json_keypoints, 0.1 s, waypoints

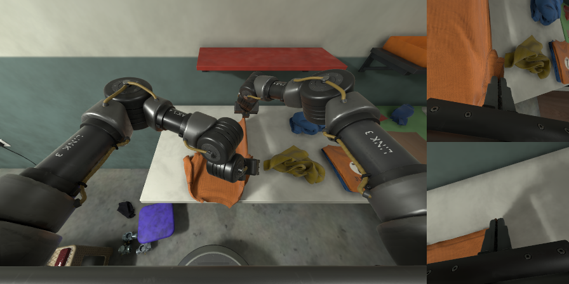R 788 -170 877, 58 -12 -81, -12 -99 7, 2. L 431 -130 917, 46 -48 -75, -34 -87 35, 3. Base. Head 0 49. Camera 129 0 1395, 66 0 -75, 0 -100 0
{"right": {"points": [718.0, -155.3, 974.1, 788.9, -158.7, 876.7, 786.3, -180.8, 878.2]}, "left": {"points": [375.9, -72.5, 1006.8, 427.0, -140.1, 921.1, 435.0, -119.6, 912.9]}, "base": [0.0, 0.0, 0.000], "head": [-0.002, 0.850]}

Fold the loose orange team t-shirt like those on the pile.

{"right": {"points": [722.1, -138.4, 976.2, 792.1, -140.8, 878.2, 789.7, -161.4, 879.2]}, "left": {"points": [376.9, -39.4, 1008.2, 427.9, -106.1, 921.6, 433.1, -85.8, 912.2]}, "base": [0.5, 0.0, 0.000], "head": [-0.005, 0.849]}
